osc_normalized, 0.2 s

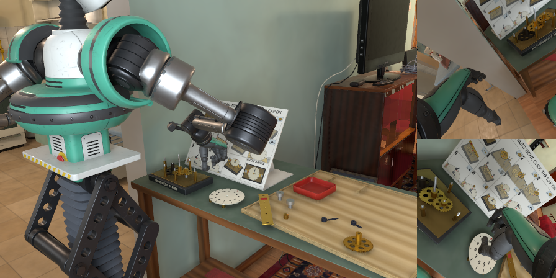R 406 -59 915, 2 -3 -100, 98 19 1, 14, tips 17 26 106, 17 68 108, 6 43 74, -10 40 66, -21 39 60. L 229 382 942, 0 1 -100, -100 0 0, 96, tips 15 12 123, 21 -106 124, 4 -106 125, -13 -107 122, -28 -104 102. Base. Camera -470 -890 1390, 69 66 -29, 68 -73 -5

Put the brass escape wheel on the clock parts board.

[-0.002, 0.181, 0.052, 0.006, 0.010, 0.215, 0.71, 0.000, 0.000, 0.000, 0.000, 0.000, 0.000, 0.000, 0.000, 0.000, 0.000, 0.000, 0.000, 0.000, 0.000, 0.000, 0.000, 0.000, 0.000, 0.000, 0.000, 0.000, -1.00, 0.000, 0.000, 0.000, 0.000, 0.000, 0.000, 0.000, 0.000, 0.000, 0.000, 0.000, 0.000, 0.000, 0.000, 0.000, 0.000, 0.000, 0.000]
